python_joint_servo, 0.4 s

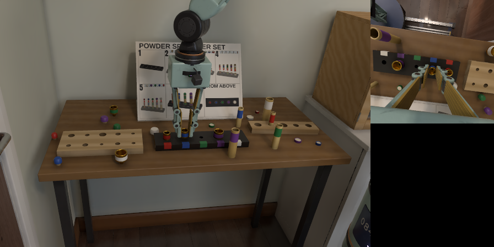R joints 31 34 112 0 34 59, 630 -359 858, 0 0 -100, 100 0 0, 26. Torso joints 20. Base. Camera 808 509 1368, -18 -86 -48, -98 17 6
arm.servo_j([0.539, 0.592, 1.959, 0.001, 0.590, 1.030])
arm.gripper.move(0.026)
torso.move(0.020)
base.move(0.000, 0.000, 0.000)

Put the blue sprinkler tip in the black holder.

arm.servo_j([0.539, 0.601, 1.964, 0.001, 0.576, 1.030])
arm.gripper.move(0.000)
